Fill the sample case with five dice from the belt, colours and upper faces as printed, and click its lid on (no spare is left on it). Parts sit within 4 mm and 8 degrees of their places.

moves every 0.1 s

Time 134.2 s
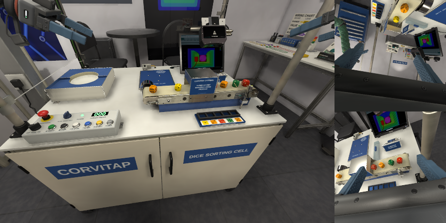C538 R612516368478549585598514517110e689586277 L443516364583550525472498596110e335584299

R499498498 L499499498
B499498500
B497492499
B494483498
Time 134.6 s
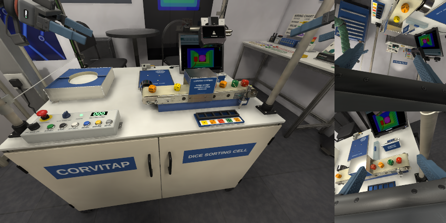C538 R612516368479549584598514517110e689586277 L444516364583550525472498596110e335583299

B490474498
B487467497
B484460496
B482454495
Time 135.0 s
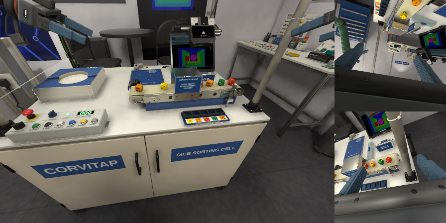C538 R612516368478549584598514517110e686587277 L444516364583550525472498596110e333583300

B480449495
B478444494
R500499499 B477441494
B476439493
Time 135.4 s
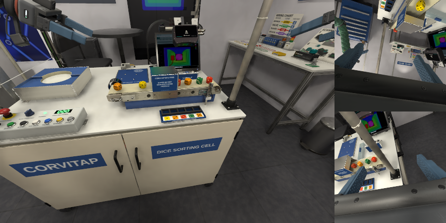C538 R612516368478549584598514517110e685586278 L444516364583551525472498596110e331583300

B477439493
B477439493
B477442494
L498499499 B478445494
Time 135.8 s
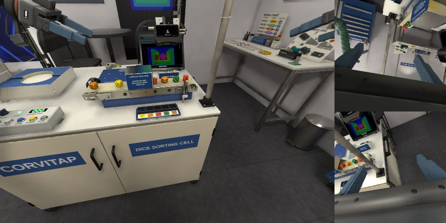C538 R612516368478549584598514517110e685586278 L443516364583551525472498596110e331584299

B481451495
B484457496
B485462496
B488470497
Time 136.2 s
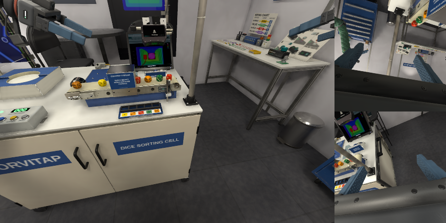C538 R611516368478549584598514517110e687585277 L443516365583551525472498596110e332584299

B492479498
B495487498
hold
hold
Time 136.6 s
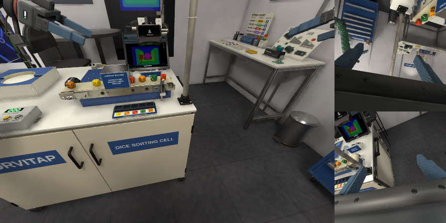C538 R611516368478549584598514517110e688585277 L443516365583550525472498596110e334584299

hold
hold
hold
hold
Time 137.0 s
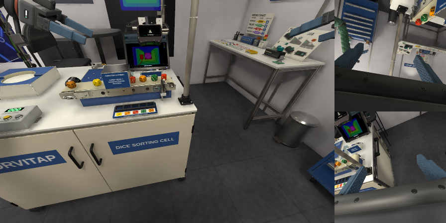C538 R612516368478549584598514517110e689586277 L444516364583551525472498596110e335583299

hold
hold
hold
R500496498 L499496499
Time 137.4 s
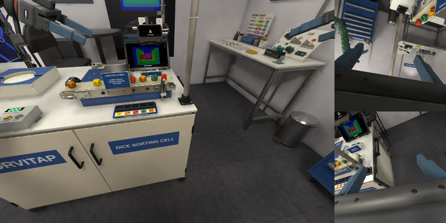C538 R612516368478549584598514517110e689586277 L443516364583550525472498596110e335584299

R500492498e500493500 L500492499e502495502
R499488499e500488500 L500488498e502491501
R499484499e500484499 L499485498e501487501
R499481498e501481499 L499482498e501484501
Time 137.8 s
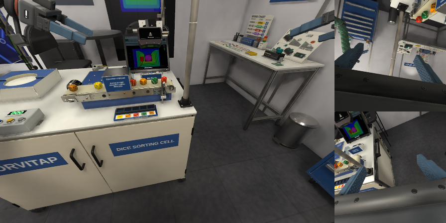C538 R612516368478549584598514517110e689587277 L444516364583551525472498596110e335584299

R499477498e501476500 L499477498e502481503
R499474498e502473500 L499474498e503479504
R499473499e502472500 L499474499e503478504
R499474499e501474500 L499475499e502479503
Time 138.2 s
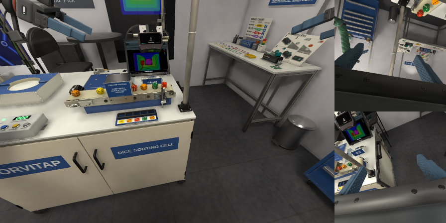C538 R612514368478549584598514517110e689586277 L444514364583551525472498596110e335584300

R499477498e500477500 L499477499e502480502
R499478498e500478500 L499478498e502481501
R499476498e501476500 L499477498e502480502
R499476498e501476500 L499477498e502480502
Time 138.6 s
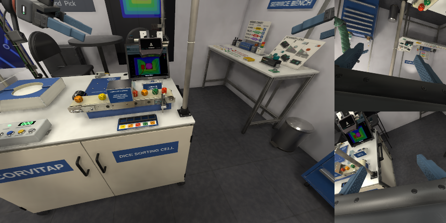C538 R612514368478549584598514517110e689585277 L444514364583551525472498596110e335583300

R499479498e500479499 L499479499e502482501
R499477499e500476499 L499477499e502480502
R499474499e501474500 L499475498e502478502
R499476498e501476500 L499477498e501480502
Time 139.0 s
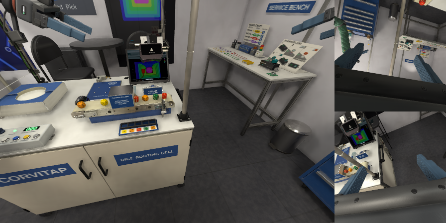C538 R612514368478549584598514517110e689585277 L444514364583551525472498596110e335583300

R499479498e500479500 L499480498e502483502
R499478498e500478499 L499479499e502482502
R499476498e501476499 L499477499e502479502
R499476498e501475500 L499476498e502479502
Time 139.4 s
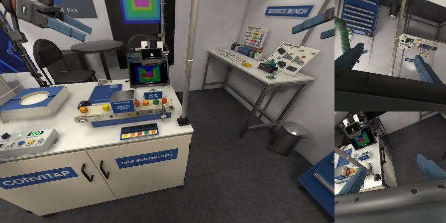C538 R612514368478549584598514517110e689585277 L444514364583551525472498596110e335583300

R499479498e500478500 L499478498e502482502
R499479499e500479500 L499479498e502482502
R499477499e501476500 L499478498e502480502
R499479498e501478499 L498480498e502482501
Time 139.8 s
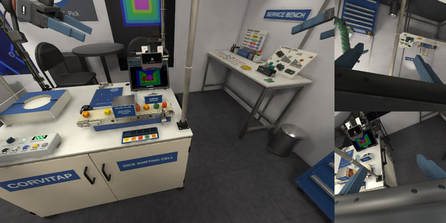C538 R612514368478549584598514517110e689585277 L444514364583551525472498596110e335583300

R499478498e501478499 L498479498e502482502
R499478498e500478500 L499479498e502482502
R499476498e501475500 L499476498e502480503
R499478498e501478500 L499479499e502482503
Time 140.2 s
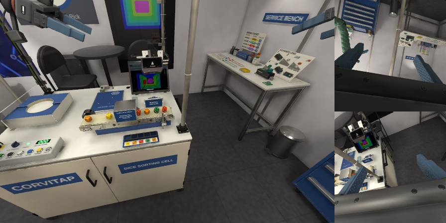C538 R612514368478549584598514517110e689585277 L443514364583550525472498596110e335583300

R499480498e500480500 L499481499e502483502
R499479498e500478499 L499479499e502482502
R499477498e501476499 L499477498e502480502
R499477498e501476500 L499478497e502481502
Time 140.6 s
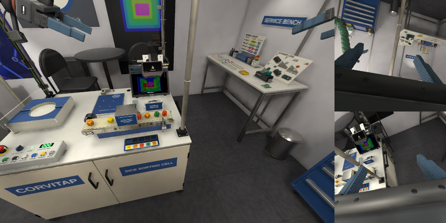C538 R612514368478549584598514517110e689586276 L444514364583550525472498596110e335583299

R498479498e500478500 L499480497e502483502
R498477498e501476500 L499478498e503481503
R499478498e501477499 L499478499e502481503
R499481498e500480499 L499481499e502483502
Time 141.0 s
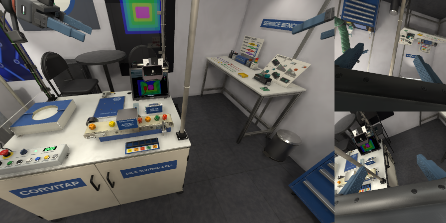C538 R612514368478549584598514517110e689585276 L444514364583550525472498596110e335583299

R499484498e499483499 L499484498e502485500
R499487498e499487499 L498487498e502489500
R499491498 L498492498e502494501
L499496498
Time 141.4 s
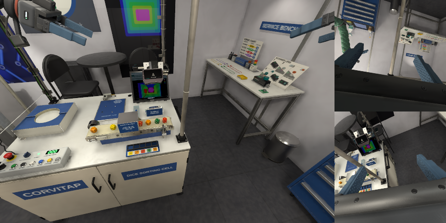C538 R612517368478549584598514517110e688587276 L444517364583551525472498596110e335584299

R499497499
hold
hold
hold
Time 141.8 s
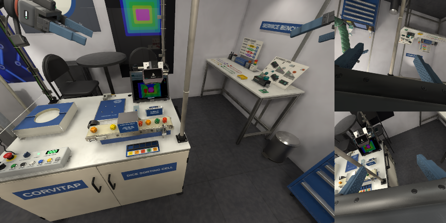C538 R612516368478549584598514517110e689587276 L444516364583551525472498596110e335584298

L499500490498503499460
L500504481494507498460
L500507470490512497460
L500507461486516496460
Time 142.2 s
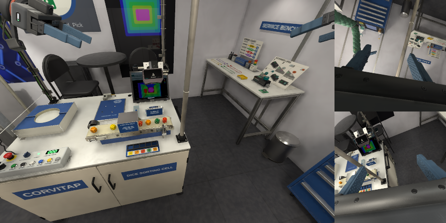C538 R612516368478549584598514517110e688587276 L444519355586550509485509598069e335587298

L496507450482520495462
L491506442479524493500
L484502439477527492500
L478496442477529491500
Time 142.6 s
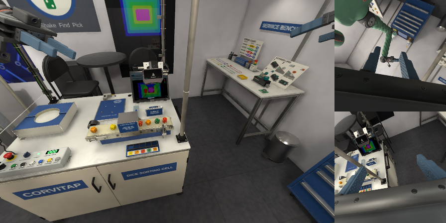C538 R612516368478549584598514517110e689587276 L440521332586537465520538590042e335596294

L470491447478530490500
L464486454479529488500
L459481466478525483500
L458475480475520479500
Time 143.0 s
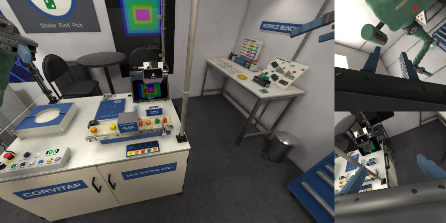C538 R612516368478549584598514517110e688587276 L425514316570503429559554560042e338608291

L467471503472509478500
L479469525470499479500
L488471544470490481500
L493476555471485485500
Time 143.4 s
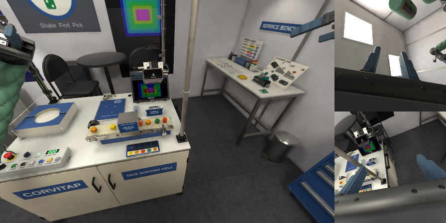C538 R612516368478549584598514517110e689587276 L417503329567456441572555541042e341619286

L493482562471482488500e498508488
L492489563473481489500e496505488
L489495563474481490500
L486501563474481491500
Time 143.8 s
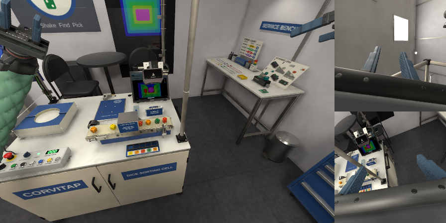C538 R612516368478549584598514517110e689587276 L414499355569430481571560537042e340622280

L483505563475481492500
L480509565475481492500
L477516564476481492500
L474521562477482493500
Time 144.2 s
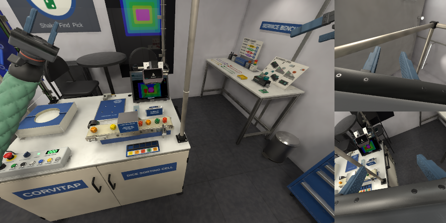C538 R612516368478549584598514517110e689587276 L406504383560424524568565534042e339624276

L470525561477482493500
L467527558478481493500
L465532555478481493500
L464536551478482493500
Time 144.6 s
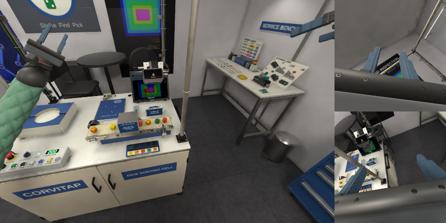C538 R612516368478549584598514517110e689587276 L393517407543432560567568530042e339625274

L462539548478482493500
L462542544479482494500
L463547541478482497500
L467551536478483502500
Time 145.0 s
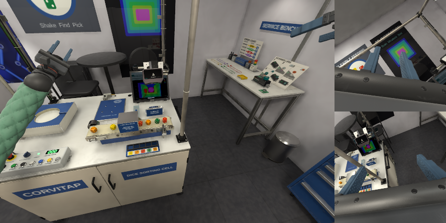C538 R612516368478549584598514517110e689587276 L378536426521453586564573525042e338625273

L466553532477483505500
L466555527477483506500
L464559521476483507500e484473497
L465562516476484507500e486474499
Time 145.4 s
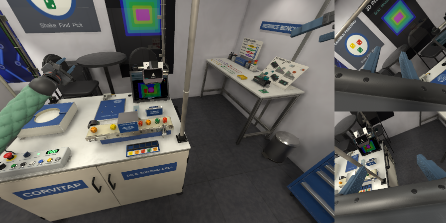C538 R612516368478549584598514517110e689587276 L364560437502485599552585512042e330614269

L467561511475485508500e487472501
L469561508474486509500
L471560504473489510500
L475561500471492509500
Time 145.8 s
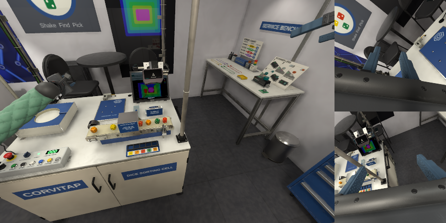C538 R612517368478549584598514517110e689587276 L352587441483521596539591487042e325603269

L480560495470495508500
L487561490469499508500
L494561485468503507500
L501559482466506505500
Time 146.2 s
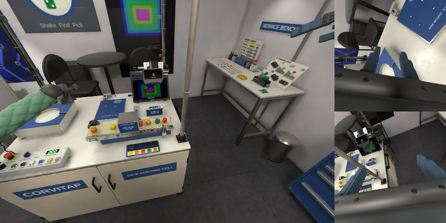C538 R612516368478549584598514517110e689587276 L347614437478559578529580447042e323595272

L507554476466509502500
L512549471466511500500
L517544465467515497500
L523537462468518494500
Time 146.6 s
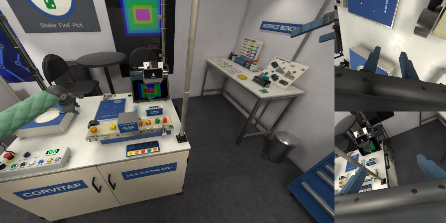C538 R613516368478549584598514517110e689587276 L353635424491589544515545412042e324592277

L528527462470521491500
L533517464473523488500
L535506466477524485500
L535500468480524484500
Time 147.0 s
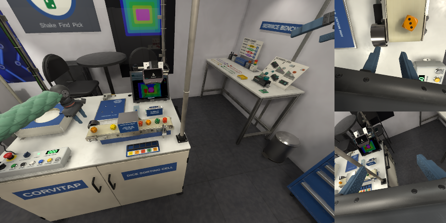C538 R613516368478549584598514517110e689587276 L367642409516598507487509401042e327592281

L529500476486519486500
L521505484491512490500
L512508492496506495500
L506508497499502498500
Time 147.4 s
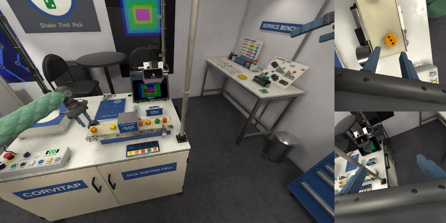C538 R612516367478549584598514517110e689587276 L375644403528596492471500404042e329595284

L501505498
Le503500506
L499499499
hold
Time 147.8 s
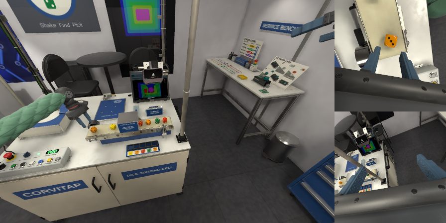C538 R612516367478549584598514517110e689587276 L376645403528596492472500404042e329595284

hold
hold
L499498498
hold
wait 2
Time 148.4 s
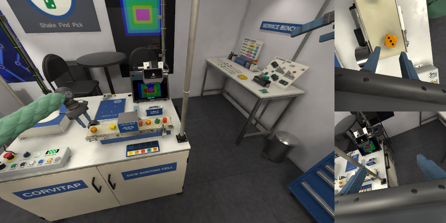C538 R612516368478549584598514517110e689587276 L376645403528596492472500404042e329595284

L501506499
L504513499
L505518498
L504520497
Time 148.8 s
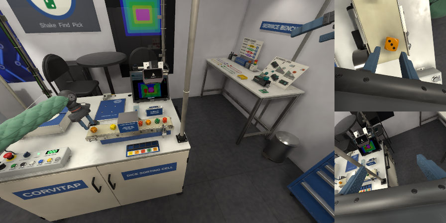C538 R612516368478549584598514517110e689587276 L377651403528596492472500404042e330597284

L504518496
L504512497
L503508497
L501504498
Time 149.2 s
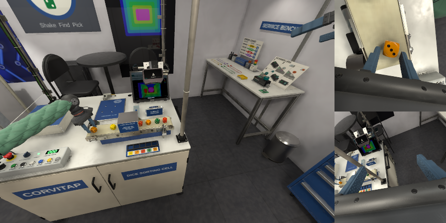C538 R612516367478549584598514517110e689587276 L379657402528596492472500404042e331600284

L500501498
hold
L499499499
hold
L499499499500500499460
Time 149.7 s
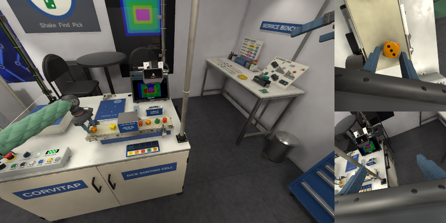C538 R612516368478549584598514517110e689587276 L379657402528596492472500404042e331600284

L499499499500500500460
L499499499500500500460
hold
L500497498
L500490498
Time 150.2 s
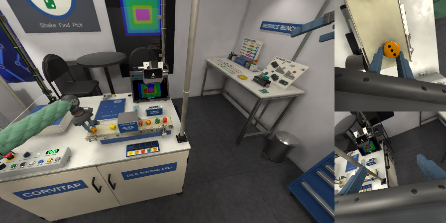C538 R612516368478549584598514517110e689587276 L379657402528596492472500404029e331600284

L500483498502501500500
L506478496508505502500
L516478492516510503500e490493487
L528483488522513505500
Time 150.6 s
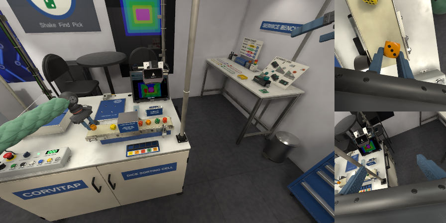C539 R612516367478549584598514517110e689587276 L382649401525597501465510407029e328597280

L538489484525515507500
L545497483525516510500
L546502485525516511500
L547507485525516513500
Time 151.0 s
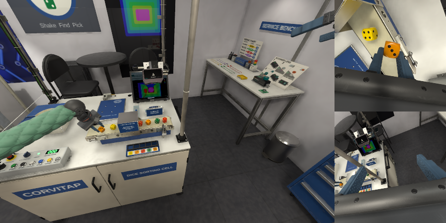C538 R612516368478549584598514517110e689587277 L401647395515593532442535427029e324598271

L546507484524515514500
L548507484523514516500
L547506487523513518500
L547507490523512520500
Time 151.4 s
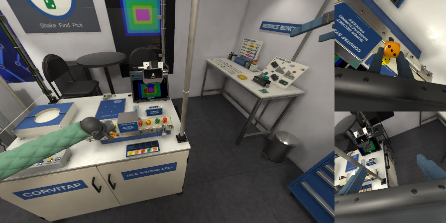C538 R612516368478549584598514517110e689586276 L421650389505580560420539455029e326605270

L546509492523511521500
L544512496523509523500
L541515498522507524500
L538518498522505525500
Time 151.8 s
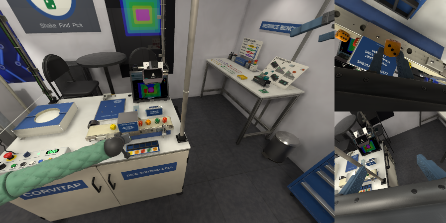C538 R612516368478549584598514517110e688586277 L440656387492556582405520477029e336619277

L533520498521503524500
L523522499517501517500
L514523500513500509500e522522507
L505518500507499503500
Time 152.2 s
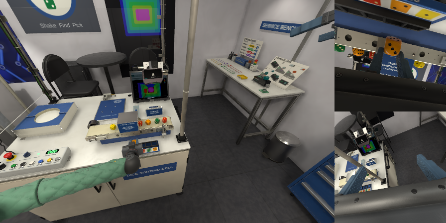C538 R612516368478549584598514517110e688586276 L450666387483531594402501482029e347632281

L500512500
L499505500
hold
hold
